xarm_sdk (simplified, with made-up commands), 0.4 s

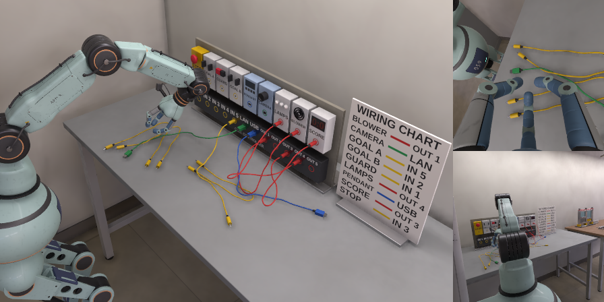R 450 26 104, -55 42 -72, 79 -4 -61, 23, tips 0 -19 147, 17 10 147, -17 10 147. Base. Camera -138 -1333 1044, 45 67 -59, 83 -56 -1
arm.set_servo_cartesian([449.7, 26.4, 103.9, -139.7, -18.2, 72.6])
arm.set_gripper_position(138)
arm.move_thumb(0.0, -19.4, 146.6)
arm.move_index(17.2, 9.8, 146.5)
arm.move_middle(-16.7, 9.7, 147.0)
base.move(0.0, 0.0, 0.0)

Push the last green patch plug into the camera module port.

arm.set_servo_cartesian([424.9, 37.4, 94.1, -136.4, -11.5, 86.1])
arm.set_gripper_position(137)
arm.move_thumb(0.0, -19.2, 146.6)
arm.move_index(17.2, 9.7, 146.5)
arm.move_middle(-17.1, 10.1, 147.0)
